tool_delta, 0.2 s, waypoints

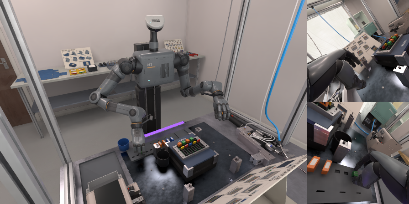R -84 660 652, 0 100 0, 11 0 -99, 8, tips 17 29 123, 25 64 125, 6 43 74, -13 40 66. L 379 528 782, -3 88 -47, 1 47 88, 55, tips 17 -11 124, 27 -82 125, 6 -83 125, -16 -84 121. Base. Camera 692, -1 47 88, 100 3 0

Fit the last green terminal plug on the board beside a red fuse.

R500500500500500500496t500503500i500496500m500500500r500501499 L500500500500500500501t500500500i500499500m500500500r500500500 B500500500
